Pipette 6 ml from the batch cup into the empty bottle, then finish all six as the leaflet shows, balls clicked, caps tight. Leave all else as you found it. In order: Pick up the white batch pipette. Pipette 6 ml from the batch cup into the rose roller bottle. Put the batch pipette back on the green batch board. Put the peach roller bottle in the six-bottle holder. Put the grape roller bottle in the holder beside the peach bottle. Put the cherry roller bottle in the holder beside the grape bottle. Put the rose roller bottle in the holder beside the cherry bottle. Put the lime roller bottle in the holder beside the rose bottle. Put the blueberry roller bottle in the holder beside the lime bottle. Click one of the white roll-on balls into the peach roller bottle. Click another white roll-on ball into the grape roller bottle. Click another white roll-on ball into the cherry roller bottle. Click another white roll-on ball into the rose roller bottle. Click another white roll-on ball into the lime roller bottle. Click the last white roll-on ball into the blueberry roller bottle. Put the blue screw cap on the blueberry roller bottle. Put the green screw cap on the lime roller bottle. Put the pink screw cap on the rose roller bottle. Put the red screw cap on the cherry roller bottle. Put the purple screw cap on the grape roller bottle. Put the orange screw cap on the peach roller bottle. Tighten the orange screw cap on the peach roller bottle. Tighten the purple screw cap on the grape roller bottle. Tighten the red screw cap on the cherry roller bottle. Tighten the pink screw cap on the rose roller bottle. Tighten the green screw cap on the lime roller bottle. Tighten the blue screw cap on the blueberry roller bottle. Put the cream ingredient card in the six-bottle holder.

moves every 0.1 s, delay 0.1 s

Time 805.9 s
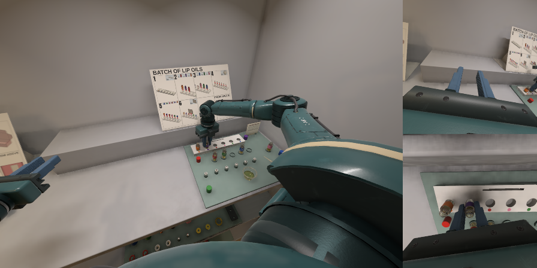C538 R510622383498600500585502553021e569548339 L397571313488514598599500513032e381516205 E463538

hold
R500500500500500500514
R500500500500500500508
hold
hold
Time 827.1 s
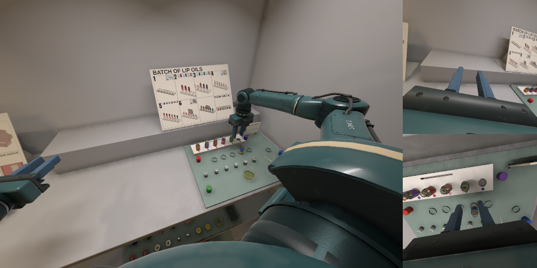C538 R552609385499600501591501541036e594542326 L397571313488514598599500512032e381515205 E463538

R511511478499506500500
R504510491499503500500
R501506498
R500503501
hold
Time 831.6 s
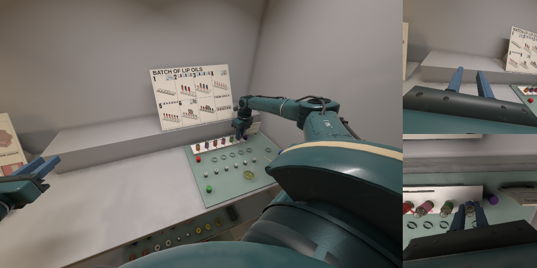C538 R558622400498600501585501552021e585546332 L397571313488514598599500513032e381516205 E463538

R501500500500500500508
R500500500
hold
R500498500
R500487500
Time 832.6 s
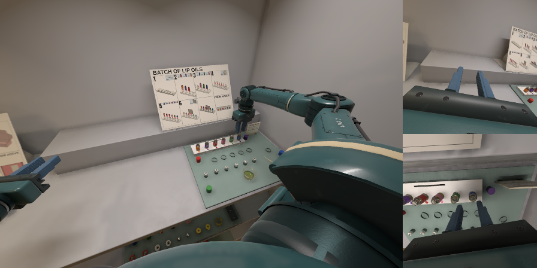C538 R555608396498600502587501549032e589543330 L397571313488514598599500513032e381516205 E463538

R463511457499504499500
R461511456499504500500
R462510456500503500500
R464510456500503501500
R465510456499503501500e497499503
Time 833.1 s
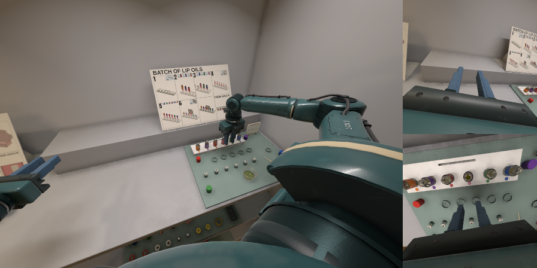C538 R536612374499600502590500544027e593543327 L397571313488514598599500513032e381516205 E463538

R465510456499504500500
R463509455499504500500
R464511455499503500500
R464509458500503501500
R465508461500503501500
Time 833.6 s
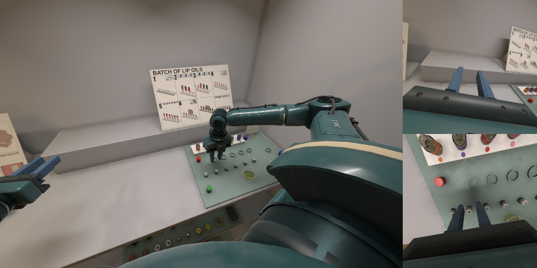C538 R518617351499600501592501538027e589545330 L397571313487514598599500513032e381516205 E463538

R474508472499503500500
R485509483499502500500
R494507493
R499504498
R501502500500501500500
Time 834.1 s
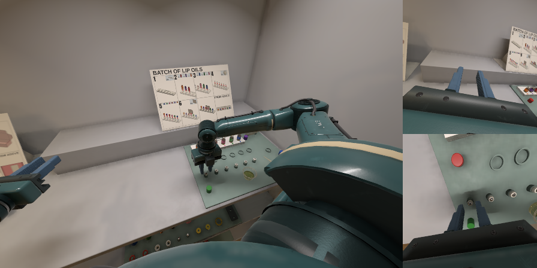C538 R508621340498600501594501535027e581548334 L397571313488514598599500513032e381516205 E463538

hold
hold
hold
hold
R500505500
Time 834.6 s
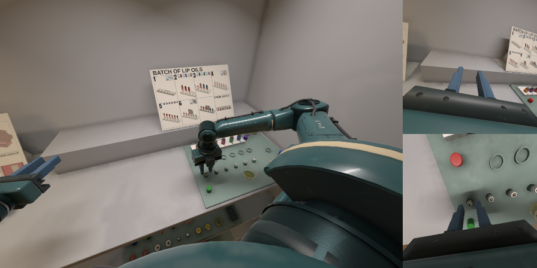C538 R508621340499600501594501534027e581548334 L397571313488514598599500513032e381516205 E463538

R501510500e498500501
R501512500
R500510500
R500507499
hold
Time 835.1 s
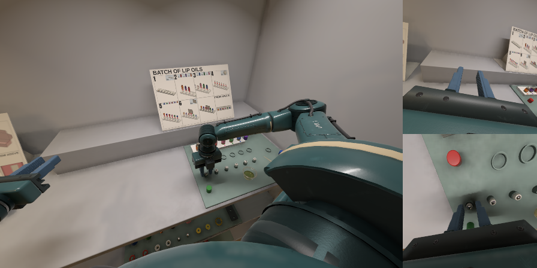C538 R509626340499600501594501534027e580549334 L397571313488514598599500513032e381516205 E463538

hold
R500500500500500500480
hold
hold
hold
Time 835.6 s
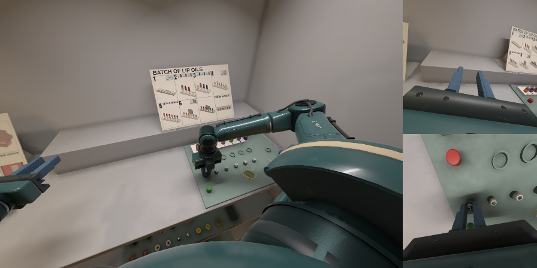C538 R509626340499600501594501534014e580549334 L397571313488514598599500513032e381516205 E463538

R500498500
R499490501
R498480503
R495476514
R491476528
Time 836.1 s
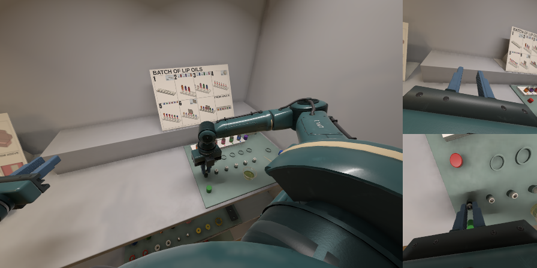C538 R508621341498600501594501534013e580548334 L397571313488514598599500513032e381516205 E463538

R489482538
R488486543
R488488546e479496509
R488487547e478493509
R488488545
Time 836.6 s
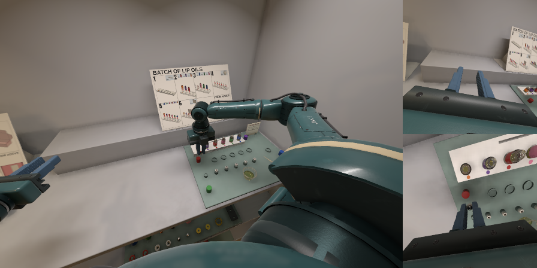C538 R502612362499600500594501534013e573546338 L397571313487514598599500513032e381516205 E463538

R489490540
R492495531
R496501520
R499505509
R500504502
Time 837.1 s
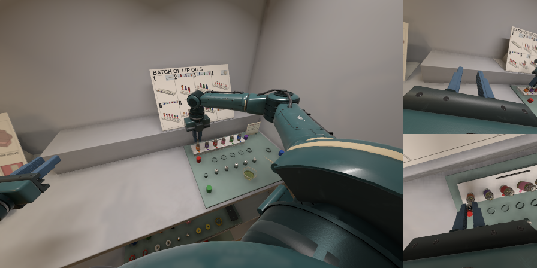C538 R498609378499600501594501534013e563545341 L397571313488514598599500513032e381515205 E463538

R501502500
hold
hold
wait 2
R502502498
R503504497
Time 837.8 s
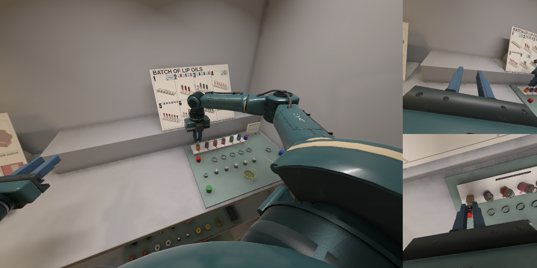C538 R498610379499600501594501534013e563545341 L397571313488514598599500513032e381516205 E463538

R503506498
R502508499
R501510500
R500510500
R500513500
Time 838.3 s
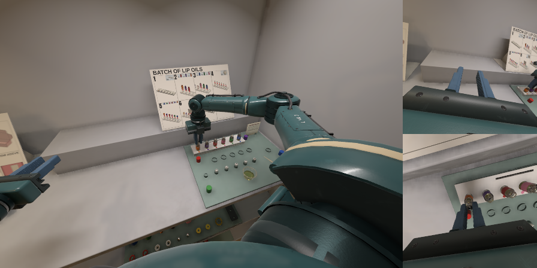C538 R499613378498600501594501534013e563546341 L397571313488514598599500513032e381516206 E463538

R501515500
hold
R503510498
R503504498
R503498498
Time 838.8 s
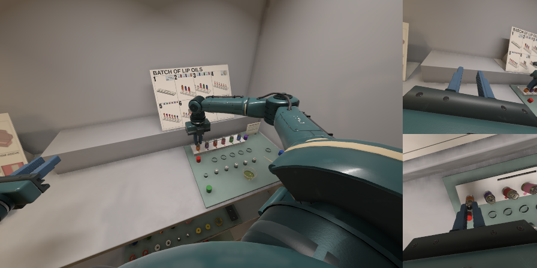C538 R499614378498600502594502534013e563547341 L397571313488514598599500513032e381516206 E463538

R502495499
R501492499
R500493500
hold
hold
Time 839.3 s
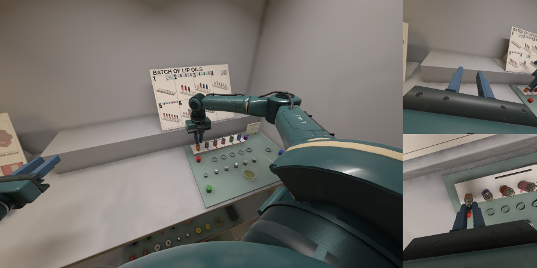C538 R500612378499600501594501534013e564546341 L397571313488514598599500513032e381515205 E463538

hold
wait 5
R500498500
R500495500
hold
hold
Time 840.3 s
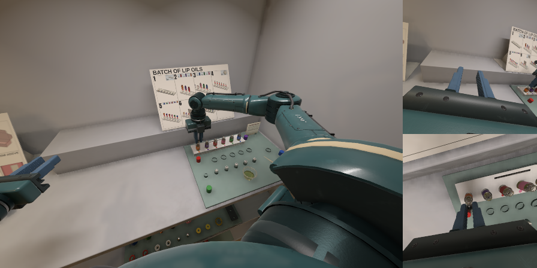C538 R500610378499600501594501534013e564546341 L397571313488514598599500513032e381516205 E463538

hold
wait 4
R498500502
R496500505
R496500504
hold
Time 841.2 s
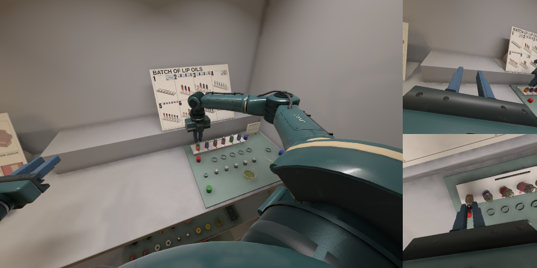C538 R499610379499600501594501534013e563546341 L397571313488514598599500513032e381515205 E463538

hold
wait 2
R500502500
R500504500
R500506499
R501508499
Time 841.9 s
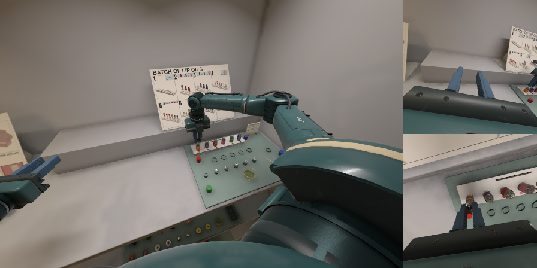C538 R498611379499600501594501534013e562546341 L397571313488514598599500513032e381516205 E463538

R501510499
R501510500
R500509500
R501510500
R501511500
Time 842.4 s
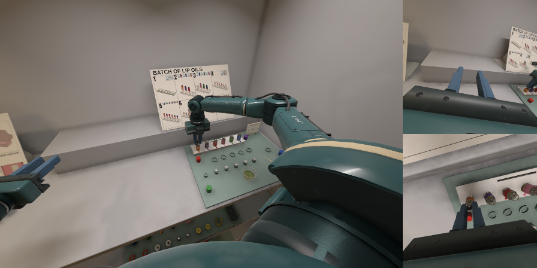C538 R498614379498600501594501534013e562547341 L397571313488514598599500513032e381516206 E463538

R501510500
R501504500e500497500
R501497500
R501493500
R501491500
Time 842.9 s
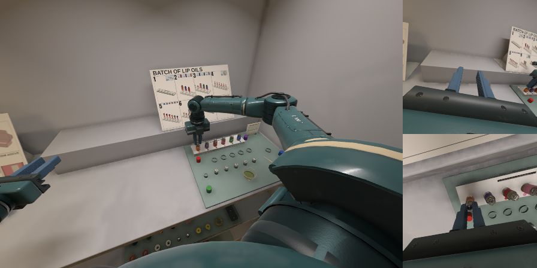C538 R499614379499600501594501534013e562547341 L397571313487514598599500513032e381516205 E463538

R501494500
R500498500
hold
hold
hold
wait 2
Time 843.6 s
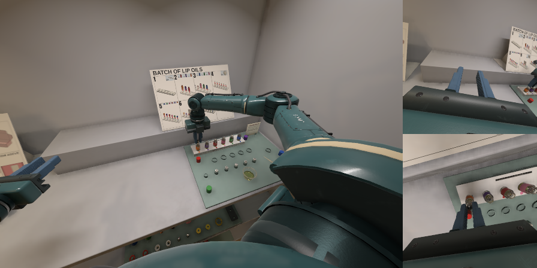C538 R499612379499600501594501534013e563546341 L397571313488514598599500513032e381516205 E463538

hold
hold
hold
R501498500
R501496501
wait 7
R500501500505500504500
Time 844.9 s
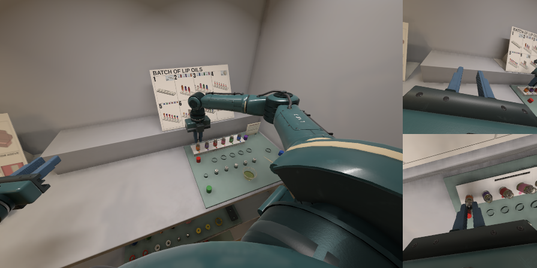C538 R499611379499600501594501534013e563545341 L397571313488514598599500513032e381516205 E463538

R500502500510500507500
R500502499512500509500
R499501499511500509500
R499501500511500509500
R500502500512500509500
